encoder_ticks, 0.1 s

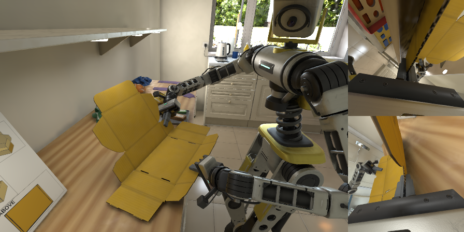R joints 44 51 -62 92 -58 45 -37, 471 -107 76, 17 87 -46, 74 -42 -52, 2. L joints -19 31 2 116 88 -55 43, 363 163 39, 45 -80 -39, 47 -16 87, 3. Torso joints 449. Base. Camera 448 740 487, -2 -92 -40, -100 1 2
2546,2625,1346,3095,1383,2555,1624,2,1827,2405,2073,3372,3047,1422,2539,3,449,0,0,2048

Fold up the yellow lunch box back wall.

2510,2640,1352,3138,1345,2491,1561,0,1852,2432,2049,3382,3000,1404,2613,0,449,0,0,2048
